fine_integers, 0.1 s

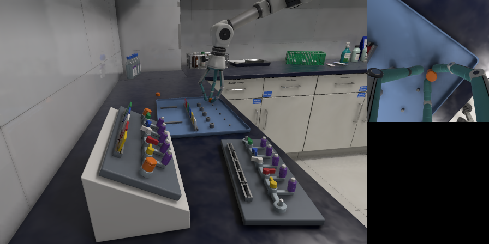R 319 -688 22, 13 -9 -99, -96 24 -14, 20, tips 0 -15 198, 15 8 199, -15 7 199. Base. Camera 883 165 326, -41 -83 -38, -89 45 -2
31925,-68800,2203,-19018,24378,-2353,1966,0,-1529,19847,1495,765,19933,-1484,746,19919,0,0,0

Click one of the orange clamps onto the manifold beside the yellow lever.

31909,-68806,2061,-19006,24368,-2383,483,0,-1563,19829,1187,681,19854,-1227,724,19850,4,-2,1
